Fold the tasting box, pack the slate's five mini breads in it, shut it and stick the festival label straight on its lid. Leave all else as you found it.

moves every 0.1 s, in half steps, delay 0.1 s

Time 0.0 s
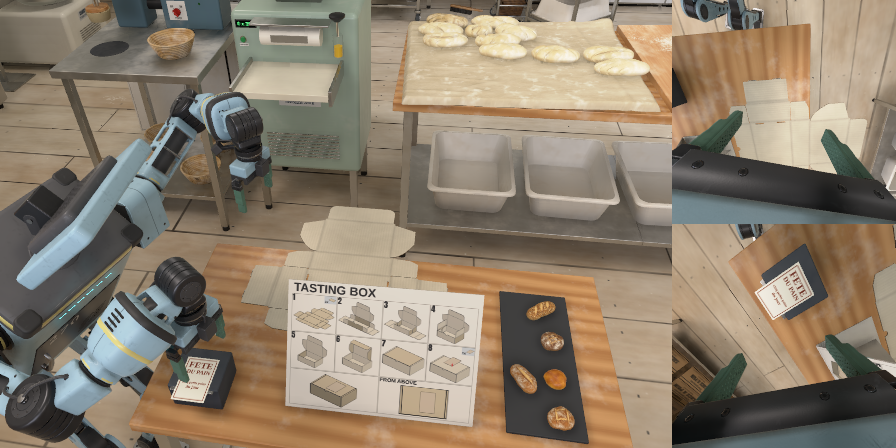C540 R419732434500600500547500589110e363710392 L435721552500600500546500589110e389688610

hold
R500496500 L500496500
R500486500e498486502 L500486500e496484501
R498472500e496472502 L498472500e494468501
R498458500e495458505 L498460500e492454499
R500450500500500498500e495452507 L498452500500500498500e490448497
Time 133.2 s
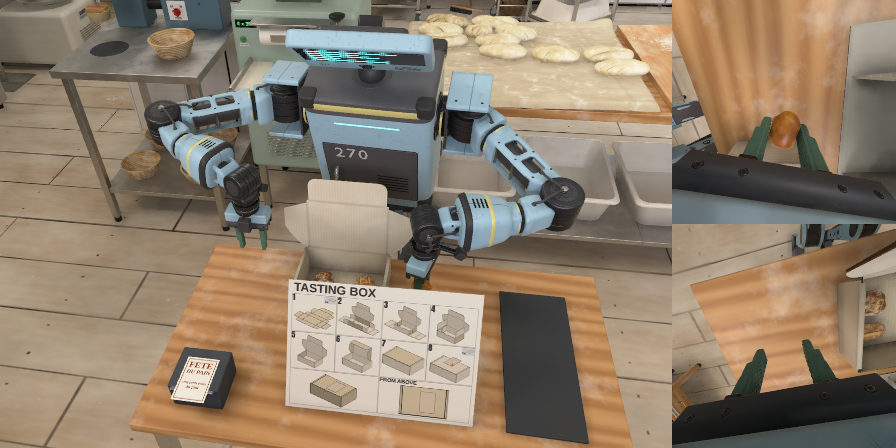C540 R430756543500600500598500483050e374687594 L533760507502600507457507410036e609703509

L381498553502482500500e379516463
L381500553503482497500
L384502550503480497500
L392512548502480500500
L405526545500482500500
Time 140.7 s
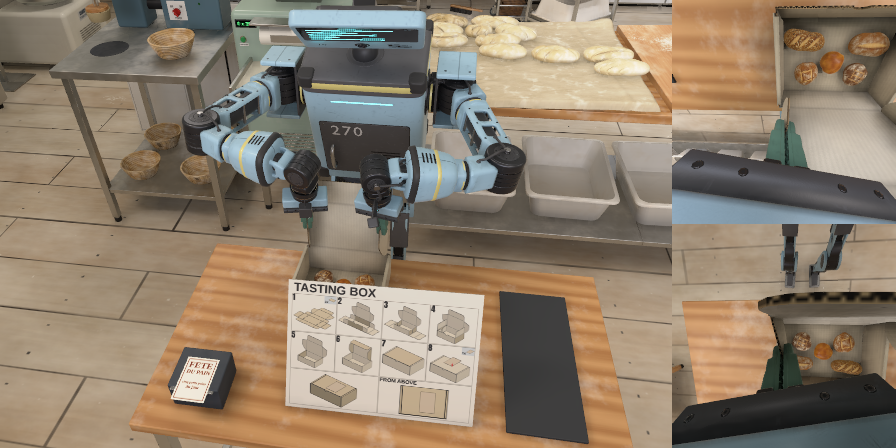C540 R469741545496598521599502511002e405683573 L516740536512598518412502547002e586692536

R498508500498494500500 L498510498498506500500
R488508500498520498500 L507510495498478502500
R480508501496544499500 L515508490496454503500
R472508504495566497500 L525510490497432505500
R469508507497582496500e444502543 L531510491499416504500e571508518
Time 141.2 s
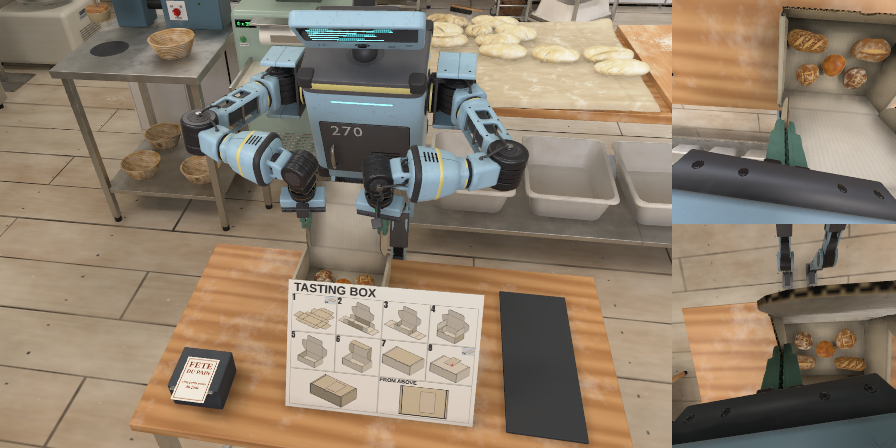C540 R466741546503598521599500484002e400684576 L519740536505598521402500522002e592692537

R469508509497584496500e444500549 L532510495499414504500e572504520
R473506510497574496514e450502546 L526510498499424504515e564504521
R481500507498550498500 L518502499498450502514
R486486502498526498520 L512482498498474500514
R487450496498516498500 L511444492498484500500
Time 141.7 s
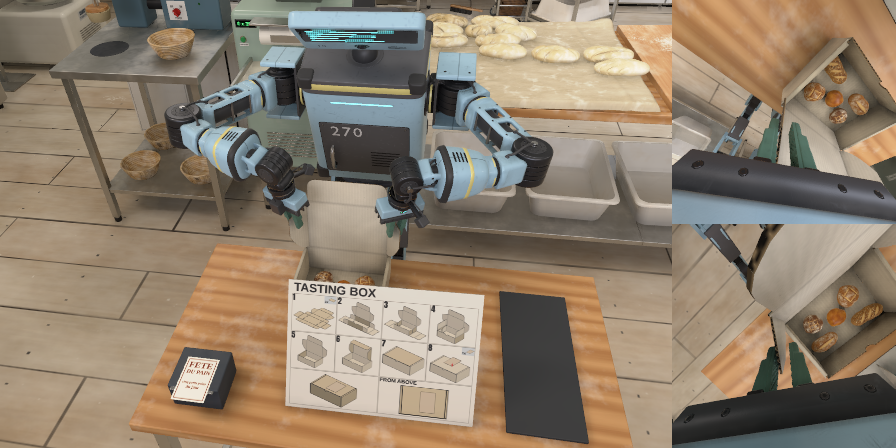C540 R460740547516598515575497434025e389684586 L525739535491598520406498466018e605692541

R484430498498510500508 L517426493498484500512
R483446507492492501500 L526434510495472497500
R486474516484468500512 L533454532493456491508
R483490523480452501500 L533460546490442487500
R479488525478446503511e478490529 L529460546488432486509e522454515
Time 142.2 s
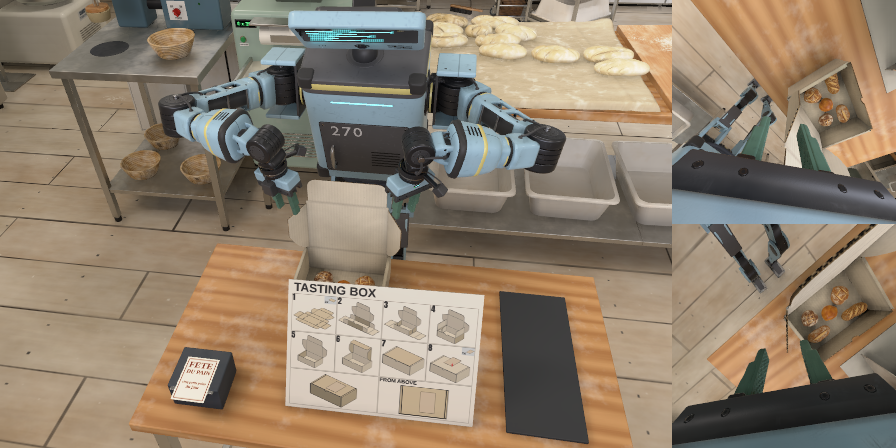C540 R455728550515599507585491448045e385679591 L532724540491599510422499437038e612683544

R479488525477442505500e478488531 L522468537486428488500
R479488525477442507512 L510476527486428490508
R481488525479442509500 L492490515487430494500
R481488523481442511510 L467502507487436496500
R481486521481444511500 L427506511492460497500
